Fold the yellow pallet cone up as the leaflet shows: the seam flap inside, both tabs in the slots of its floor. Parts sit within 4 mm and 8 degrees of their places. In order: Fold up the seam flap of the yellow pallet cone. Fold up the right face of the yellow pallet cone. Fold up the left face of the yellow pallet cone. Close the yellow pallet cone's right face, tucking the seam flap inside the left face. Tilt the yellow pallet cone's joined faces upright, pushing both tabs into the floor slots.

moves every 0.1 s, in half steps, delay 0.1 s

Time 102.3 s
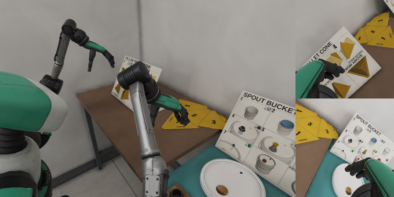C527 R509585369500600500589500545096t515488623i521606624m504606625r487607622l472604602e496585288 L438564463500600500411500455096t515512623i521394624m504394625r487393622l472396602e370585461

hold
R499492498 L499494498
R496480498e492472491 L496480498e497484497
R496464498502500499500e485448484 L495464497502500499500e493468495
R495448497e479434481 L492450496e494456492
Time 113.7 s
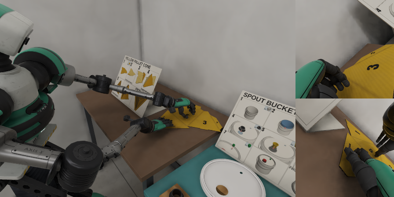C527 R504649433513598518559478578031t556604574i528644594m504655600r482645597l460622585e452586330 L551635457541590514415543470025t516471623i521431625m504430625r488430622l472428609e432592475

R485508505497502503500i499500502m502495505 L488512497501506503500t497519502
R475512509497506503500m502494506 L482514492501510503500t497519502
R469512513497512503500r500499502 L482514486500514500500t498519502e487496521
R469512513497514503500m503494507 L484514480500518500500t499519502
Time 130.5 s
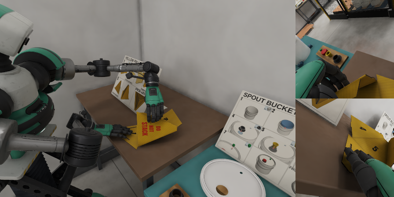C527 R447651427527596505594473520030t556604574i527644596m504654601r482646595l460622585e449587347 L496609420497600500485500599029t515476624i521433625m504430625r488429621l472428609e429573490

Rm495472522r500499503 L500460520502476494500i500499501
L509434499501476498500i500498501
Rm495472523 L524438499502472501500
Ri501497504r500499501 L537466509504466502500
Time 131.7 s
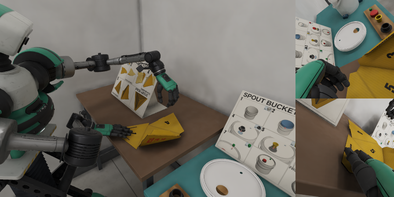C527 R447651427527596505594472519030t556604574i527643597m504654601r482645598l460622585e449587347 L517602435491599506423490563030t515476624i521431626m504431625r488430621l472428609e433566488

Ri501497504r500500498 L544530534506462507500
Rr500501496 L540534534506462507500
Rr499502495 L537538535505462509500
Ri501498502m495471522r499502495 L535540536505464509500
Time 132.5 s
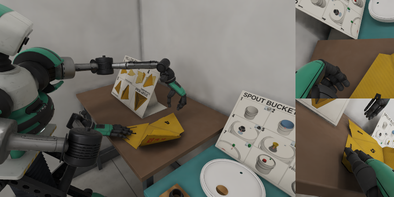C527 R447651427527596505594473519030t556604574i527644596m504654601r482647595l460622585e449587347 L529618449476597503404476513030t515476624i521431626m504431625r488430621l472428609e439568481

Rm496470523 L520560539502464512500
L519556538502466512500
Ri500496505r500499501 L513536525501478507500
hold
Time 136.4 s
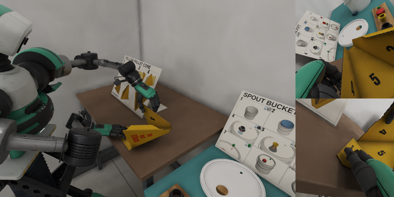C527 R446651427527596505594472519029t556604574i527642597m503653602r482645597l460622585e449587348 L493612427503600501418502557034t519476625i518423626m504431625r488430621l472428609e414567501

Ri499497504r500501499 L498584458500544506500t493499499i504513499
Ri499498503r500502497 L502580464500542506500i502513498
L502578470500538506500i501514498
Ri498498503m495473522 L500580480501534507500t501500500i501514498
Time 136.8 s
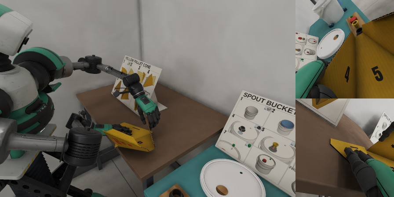C527 R447651427527596505594472520029t556604574i528643597m506653602r482646597l460622585e449586348 L494623418504600500437503577031t511476624i521429626m504431625r488430621l472428609e420571497

Ri498496504m494473521 L496594490500530511500
R507504503499500502500i497495505m494473521r500499500e507478514 L510506502499500502500t501497500
Rr500496504 Li504506498
Ri499500500m494476518r500499500 L508508508t499495500i503506498
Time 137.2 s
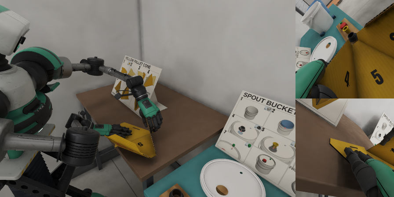C527 R447650427532595506592467521025t556604574i526640601m503647608r483643600l460622585e449583350 L495622416506600505441500581030t515478624i521435625m504431625r488430621l472428609e422572495

Ri501504496r500499500 Li501502499
Rm498480514r499505494 Lt498494499i501500500
Ri501502497m499481514 Lt498494499i501499500
Rm499482514 L501512503t498494499i501499500
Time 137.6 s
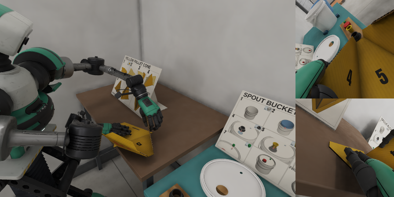C527 R447649428531595506593468521026t556604574i526643598m502646609r483640603l460622585e449583350 L496622416506600502442502581029t515478625i523436625m504431625r488430621l472428609e422572496

R502514494m499483513 L500500506t498493499i501498500
Rm499484512 L497488512i501497501
Rm500485512 L491482527498498504500i501497500
Rm500486511 L486482544498496506500t497496499i499499500
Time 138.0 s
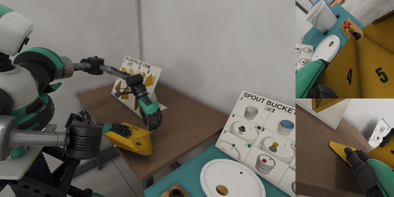C527 R447650428531595506593468520026t556604574i526643597m502647609r482642601l460622585e449583350 L495621418505600502442502581027t516474625i523432625m504431625r488430621l472428609e420570497

Rm500487511 L480490557499494508500t497498499
Rm500487510 L476504562501494509500t498500499
Rm500488509 L473528554503494512500i499505499
Rm500488509 L473548538505496513500t500502500
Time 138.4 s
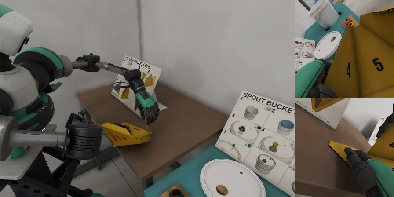C527 R447650428531595506593469520027t556604574i526643597m503648608r482642601l460622585e449583350 L490619429501600501438500578029t513472623i522424626m504431625r488430621l472428609e412568502

Rm500490509 L473568519510500513500t500502501i500511499
Rm499491507 L476578505510502513500t501503501i501513499
Rm498492507 L481566499i501516498
Rm501492507 L490540498506502507500i501513498
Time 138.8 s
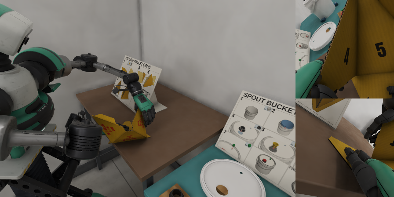C527 R447650428531595505593469520027t556604574i526643597m503649606r482642601l460622585e449583350 L486628433496600504436494577032t514475624i520426626m504431625r488430621l472428609e410569502

Rm501494506 L493538495508504508500t500501500i501514498
Rm502494505 Li501515497
Rm502495505 Li501516497
Rm502495505 Lt500501500i501515497m500498500r500499500l500499500
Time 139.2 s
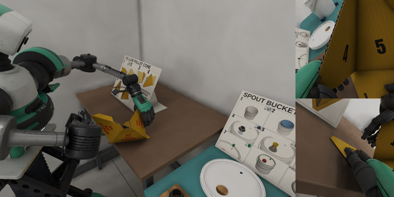C527 R447650428530595505593470520028t556604574i526643597m503651605r482642601l460622585e449584350 L486628433497600503436496576033t515477624i520427626m504431625r488430621l472428609e409569503

R505510498m502496505r500503496 L494530498506504507500t501507500i501509498m500493500r500493500l500493500
R507514499r500503496 L499518502501502503500t501514500i502502499m500487500r500487500l500489500
R507514499m503495505r500503495 L499506502499502502500t500520499i502495499m500484500r500485500l500484500
Rm502495505r499502496 L499496497t500524498i502487500m500483500r500483500l501487499
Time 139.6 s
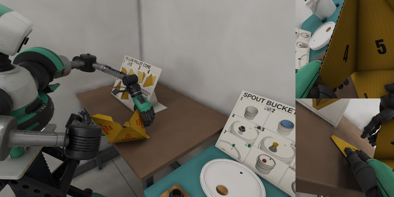C527 R447651428530595505593470520029t556604574i526643597m504654602r483644599l460622585e449584350 L486628433497600500435498576054t516490624i521424625m504419625r488418621l472416610e408569503

Ri500500501r499502496 L500486494t500527497i502479501m500483500r500484500l501488497
Rm502494506r499501496 L506478492t500526494i502472498m500482500r500485500l501489495
Rr499501496 L510474491t500520493i501476496m500486500r500487500
Ri501500499m502493507 L515472489t499502500i499489498r500490500l499492496
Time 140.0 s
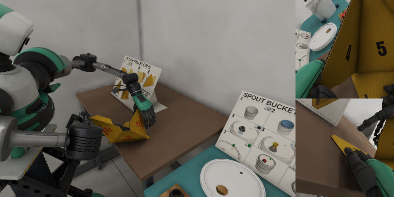C527 R447651427530595505593470519030t556604574i527644596m505654601r482645596l460622585e449584350 L487624432496600501436496577096t516522619i523395624m504397626r488399622l474402606e410568503

Ri501499500r500500501 L517470485t499492504i498499500l498493496e521492491
Ri501500499r500498503 L516470483t500490504r500498500
Ri500499502m501492508r501498504 L517468481
R501508498i500498502m501492509r500500501 L516470483t500497501
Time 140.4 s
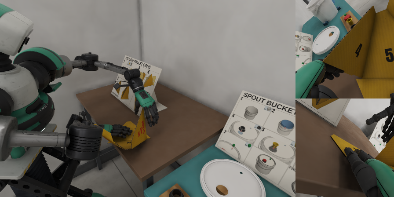C527 R447651427529595505593470519030t556604574i527644595m505654601r482645597l460622585e449584350 L490618429496600502436496577096t515515622i521394624m504394626r487393622l472398604e414567501

Ri499499502 L514476488
Ri499500500
Ri499499501
L501502498
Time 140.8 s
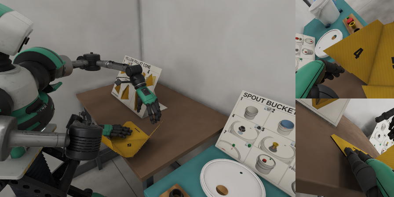C527 R447651427529595505593470520030t556604574i527644596m505654601r482646597l460622585e449584350 L492614427496600502436496577096t515512623i521394624m504394626r487393622l472399604e416567500

Ri500498501m501491509r500499501 Lt500497501i500501500r500501500l500499500
Ri500500499 L493518506505506498500t500493502i500505502m500505500r500505500l500503502
Ri500500499 L482544516513518495500i500505501
Rm500492509 L473562523518526493500t500494500i500503500r500504500
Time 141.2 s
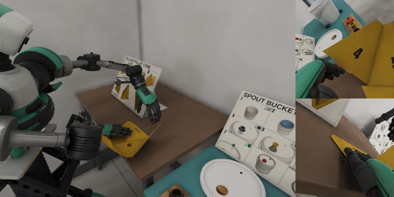C527 R447651427530595506593470519029t556604574i527643598m505653602r482645598l460622585e449584350 L490618428498600506441494580093t515507625i521399626m504398626r488397622l472401605e415567500

L469564526521528492500t500497500i500504500m500504500r500504500
Ri500500498 L472560521517522492500t500497501i500501501m500501500r500504500
Ri500500498m500492508 L477554514511516494500t500485502i500508501m500505500
Ri501501497m500493507 L485548509508510497500t500499500i500499500m500500499
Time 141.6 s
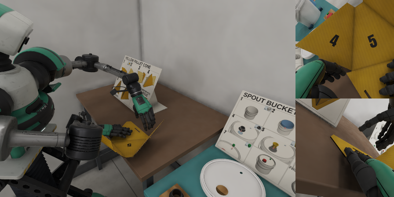C527 R447651427530595506593470520029t556604574i526643598m505654602r482645598l460622585e449584350 L485629432505599517453488587087t515503625i521401626m504400626r488401622l472402605e411569502

Ri501502496 L494540504t500491500i500504500m500503500
R505508498i501502495m500492508 L505526504500498500500t501483499i500508500m500505500
R513506495i501503494 L511514509500494500500t501478500i499513501m500507501
R519506495i501503494 L515510515502490501500t500512499i499497499m500499500
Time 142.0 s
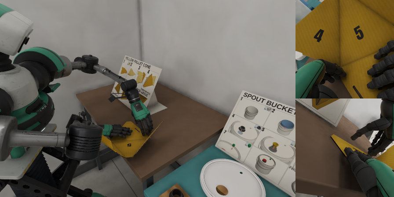C527 R448651427530595506593470520030t556604574i527645594m505653602r482645597l460622585e449583350 L484635433507598518454487588060t516482626i521407626m504406625r488402622l472402605e411570502

R522508494i500499501 L516508518502486501500i499494499
R519508495m498492508 L516508518501484503500t499521498i500492498
R518508494i499498504 L515508515503484503500
R518506494i499498503 L515506515504482502500i499498499
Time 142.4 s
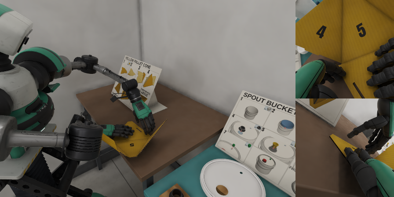C527 R451651427529595505593470520030t556604574i527644595m506653602r482645597l460622585e450582348 L486636436505598518447488584085t515502625i522401625m504403625r488402622l472402605e411571502

R520506493i500499502m497492509 L515506515504480502500i499501500
R522508494 L515506517502480501500
R520508493 L515506517502480501500i499504501
R520508493m496492508 L511504520504478502500i499506502
